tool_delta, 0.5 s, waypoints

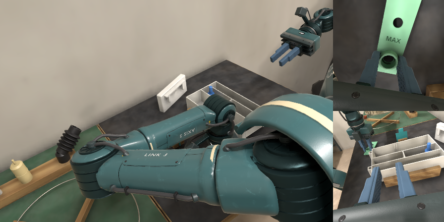R 290 460 773, -82 31 -49, -52 0 86, 25. L 63 615 495, 0 100 0, -24 0 97, 29. Base. Camera 640, -9 62 78, 99 15 0

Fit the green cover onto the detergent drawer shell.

L496517422501500517472 B500500500
